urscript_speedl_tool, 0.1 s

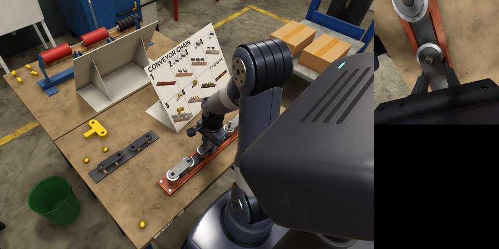R 86 825 576, 0 100 0, -69 0 72, 35. Base. Camera 858, 0 77 64, 100 0 0

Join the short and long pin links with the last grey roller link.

speedl(in_tool([0.001, 0.000, 0.028, 0.00, 0.00, 0.00]), a=5)
rq_move(116)
set_base([0.000, 0.000, 0.00])
